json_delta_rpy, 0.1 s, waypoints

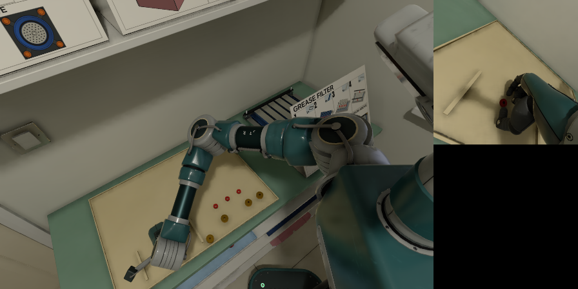R 502 -119 860, 0 0 -100, 59 -81 0, 16, tips 17 25 106, 17 69 108, 6 43 74, -10 40 66, -21 39 59. Base. Camera 259 112 1649, 8 -65 -76, -100 -4 -7

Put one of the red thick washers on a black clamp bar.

{"arm": {"position": {"x": 0.9, "y": 0.1, "z": -3.5}, "rotation": {"roll": 0.1, "pitch": 0.2, "yaw": 0.2}, "thumb": {"thumb_x": -0.1, "thumb_y": 0.4, "thumb_z": 0.0}, "index": {"index_x": 0.0, "index_y": -0.9, "index_z": 0.0}, "middle": {"middle_x": 0.0, "middle_y": 0.0, "middle_z": 0.1}, "ring": {"ring_x": 0.0, "ring_y": 0.1, "ring_z": -0.8}, "little": {"little_x": 0.7, "little_y": -0.1, "little_z": -1.1}}, "base": {"forward": -0.1, "left": 0.2, "turn_left": 0.0}}
